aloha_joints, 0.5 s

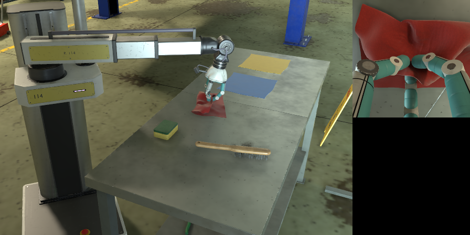R joints -76 147 158 -1 -102 -52, 228 670 42, -3 -21 -98, -61 77 -15, 5, tips 0 -11 145, 9 4 144, -9 5 144. Torso joints 652. Camera 1637 34 792, -83 28 -48, 32 95 0
[-1.319, 0.147, 0.158, -0.022, -1.784, -0.914, 0.04, 0.000, -0.011, 0.145, 0.009, 0.004, 0.144, -0.009, 0.005, 0.144, 0.652]

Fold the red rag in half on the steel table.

[-1.326, 0.175, 0.186, -0.080, -1.935, -0.923, 0.00, 0.000, -0.010, 0.144, 0.008, 0.004, 0.144, -0.006, 0.003, 0.143, 0.652]
